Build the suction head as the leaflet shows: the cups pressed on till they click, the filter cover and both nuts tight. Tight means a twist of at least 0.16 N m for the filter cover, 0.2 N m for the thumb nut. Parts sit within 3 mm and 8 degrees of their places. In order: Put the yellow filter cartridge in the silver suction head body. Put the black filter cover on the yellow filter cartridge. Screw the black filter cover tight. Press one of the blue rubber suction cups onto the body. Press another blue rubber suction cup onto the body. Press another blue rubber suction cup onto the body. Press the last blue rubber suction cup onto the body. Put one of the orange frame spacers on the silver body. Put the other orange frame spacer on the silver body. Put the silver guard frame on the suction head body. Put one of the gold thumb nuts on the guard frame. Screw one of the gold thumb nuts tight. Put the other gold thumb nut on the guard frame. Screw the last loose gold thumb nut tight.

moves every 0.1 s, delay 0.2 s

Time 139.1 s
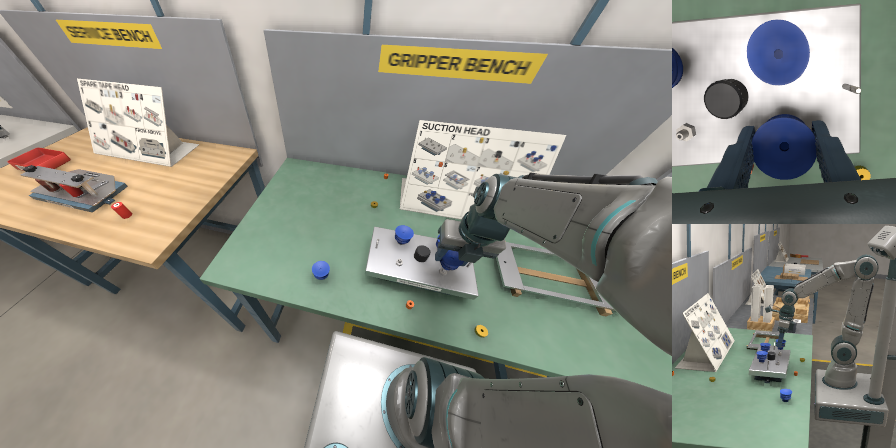C549 R570617323503599515597501476047e541520241 E514549

R500507500
R499506500
R499504500
R500503500
R500503500
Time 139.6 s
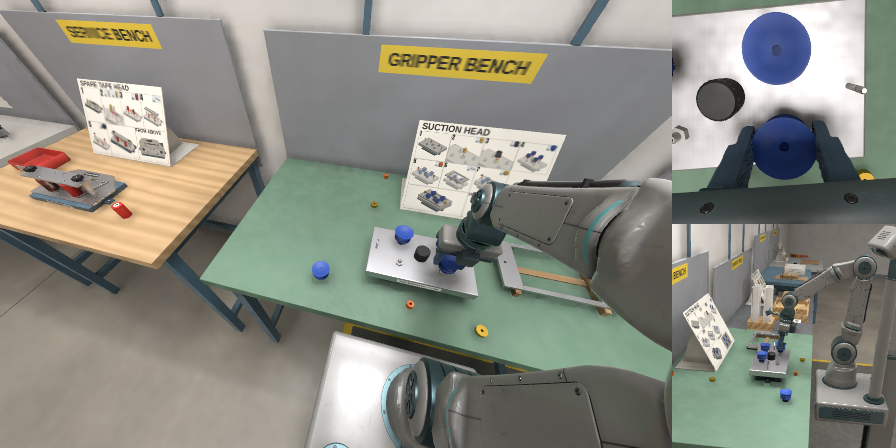C549 R570621323503599515597501475047e542520243 E514549

R501503499
R501504499
R500504500
R500505500
R500504500
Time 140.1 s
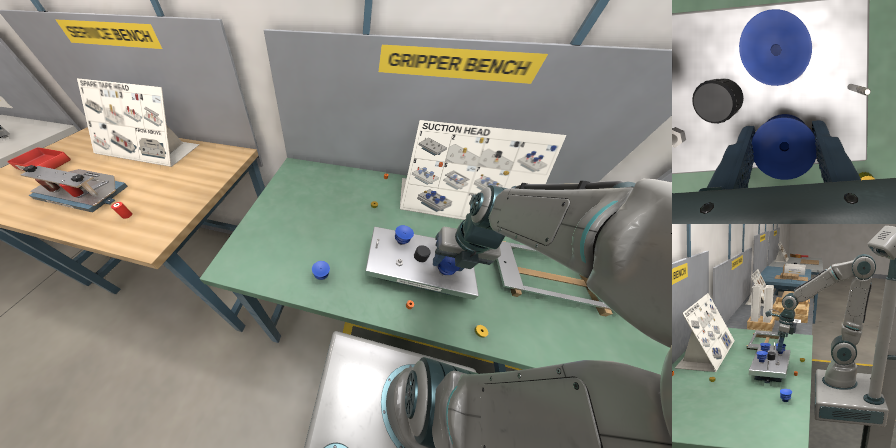C549 R570623323503599515597501476047e542520244 E514549

R500504500
R500505500
R500506499
R500507499
R500508499
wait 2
R500505499
R500503499
R500501499
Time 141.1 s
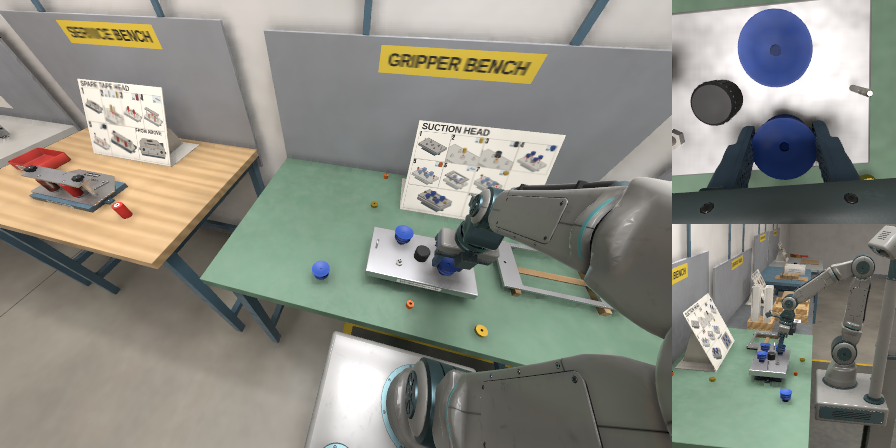C549 R570624323502599515597502475047e542519245 E514549

R500500499
R500498499
hold
R500497499
hold
hold
R500498500
R500499500500500499519
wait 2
